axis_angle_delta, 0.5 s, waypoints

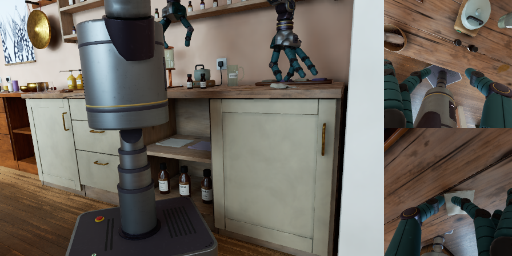R 821 74 959, -1 2 -100, 24 -97 -2, 18, tips 0 -25 232, 37 164 207, 0 22 234, -37 155 215. L 335 476 1187, 1 1 -100, 90 -43 1, 104, tips 0 68 232, 37 -160 210, 0 -65 234, -37 -164 207. Camera -14 -1203 992, 24 95 -20, 97 -25 -5

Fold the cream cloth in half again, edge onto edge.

right position: -0.1 0.4 -0.2; rotation: 0.90 0.05 -0.43 1.2; gripper: 1.8; thumb: 0.0 0.1 -0.1; index: 0.0 0.0 0.0; middle: 0.0 0.0 0.0; ring: 0.0 1.0 -0.9
left position: 0.0 0.0 -0.1; thumb: 0.0 0.1 0.0; index: 0.0 -0.5 -0.5; middle: 0.0 0.0 0.0; ring: 0.0 0.1 0.1
